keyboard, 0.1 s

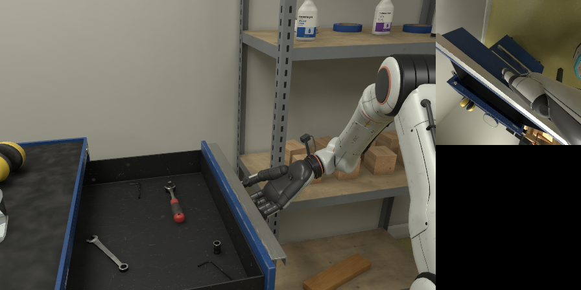R 50 471 880, -91 -34 -24, -34 94 -4, 0, tips 92 135 113, 33 113 149, 7 119 158, -19 111 150, -45 97 129. Camera 606, 0 40 92, 100 0 0

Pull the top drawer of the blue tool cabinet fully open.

> f1 index 0 1 0
